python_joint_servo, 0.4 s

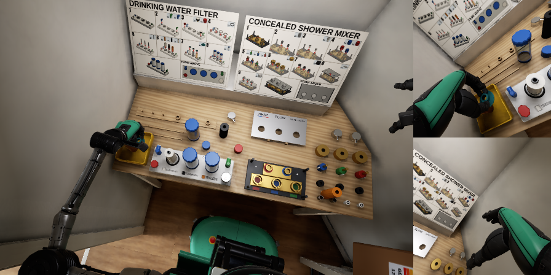R joints -30 138 47 94 94 -53 49, 585 -208 466, 21 0 -98, 98 0 21, 96, tips 15 -12 123, 21 106 124, 4 106 125, -13 107 122, -28 104 102. L joints 109 101 -113 103 81 -54 8, 405 521 171, -12 0 -99, -99 -7 12, 16, tips 15 -31 124, 24 -62 126, 6 -62 125, -10 -41 59, -21 -41 54. Torso joints 331. Base. Camera 204 191 1023, 30 9 -95, 25 -97 -1
right.servo_j([-0.528, 2.410, 0.829, 1.648, 1.644, -0.923, 0.849])
right.gripper.move(0.096)
right.move_thumb(0.015, -0.012, 0.123)
right.move_index(0.021, 0.106, 0.124)
right.move_middle(0.004, 0.106, 0.125)
right.move_ring(-0.013, 0.107, 0.122)
right.move_little(-0.028, 0.104, 0.102)
left.servo_j([1.902, 1.770, -1.970, 1.794, 1.416, -0.949, 0.139])
left.gripper.move(0.016)
left.move_thumb(0.015, -0.031, 0.124)
left.move_index(0.024, -0.062, 0.126)
left.move_middle(0.006, -0.062, 0.125)
left.move_ring(-0.010, -0.041, 0.059)
left.move_little(-0.021, -0.041, 0.054)
torso.move(0.331)
base.move(0.000, 0.000, 0.000)

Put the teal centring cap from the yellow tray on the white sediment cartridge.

left.servo_j([1.866, 1.613, -1.901, 1.907, 1.396, -1.166, 0.398])
left.gripper.move(0.001)
left.move_thumb(0.016, -0.039, 0.122)
left.move_index(0.023, -0.057, 0.124)
left.move_middle(0.006, -0.060, 0.124)
left.move_ring(-0.011, -0.043, 0.057)
left.move_little(-0.021, -0.042, 0.052)
